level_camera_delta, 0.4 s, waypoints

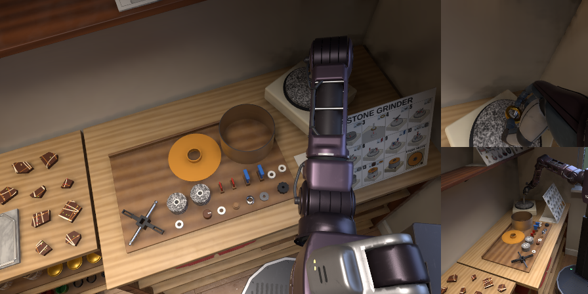R 247 943 790, -37 90 22, 48 -1 88, 15, tips 14 20 90, 14 58 92, 6 37 53, -8 35 47, -19 36 43. Base. Camera 1156, -6 88 47, 100 7 0

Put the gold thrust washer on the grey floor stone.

R521509533501514498486t500504499i501493497m500500500r500500500l500500500 B500500500
